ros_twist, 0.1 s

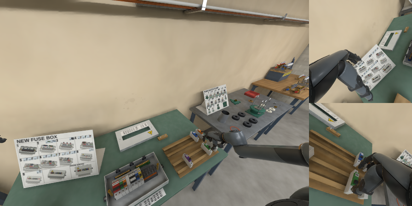R 471 -510 950, 0 1 -100, 100 7 0, 36, tips 17 10 124, 27 82 125, 6 43 75, -13 40 67. L 430 465 1302, 0 0 -100, -97 26 0, 96, tips 17 13 122, 29 -106 123, 6 -107 125, -18 -107 121. Base. Head -14 34. Camera 136 -22 1608, 80 -20 -56, -25 -97 0

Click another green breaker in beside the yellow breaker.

right_twist: {linear: {x: 0.003, y: -0.014, z: -0.062}, angular: {x: 0.00, y: 0.00, z: 0.00}}
right_gripper: {position: 0.036}
right_thumb: {thumb_x: 0.000, thumb_y: 0.000, thumb_z: 0.000}
right_index: {index_x: 0.000, index_y: 0.000, index_z: 0.000}
right_middle: {middle_x: 0.000, middle_y: 0.000, middle_z: 0.000}
right_ring: {ring_x: 0.000, ring_y: 0.000, ring_z: 0.000}
left_twist: {linear: {x: 0.000, y: 0.000, z: 0.000}, angular: {x: 0.00, y: 0.00, z: 0.00}}
left_gripper: {position: 0.096}
left_thumb: {thumb_x: 0.000, thumb_y: 0.000, thumb_z: 0.000}
left_index: {index_x: 0.000, index_y: 0.000, index_z: 0.000}
left_middle: {middle_x: 0.000, middle_y: 0.000, middle_z: 0.000}
left_ring: {ring_x: 0.000, ring_y: 0.000, ring_z: 0.000}
cmd_vel: {linear: {x: 0.000, y: 0.000}, angular: {z: 0.00}}
head: {pan: 0.00, tilt: 0.00}
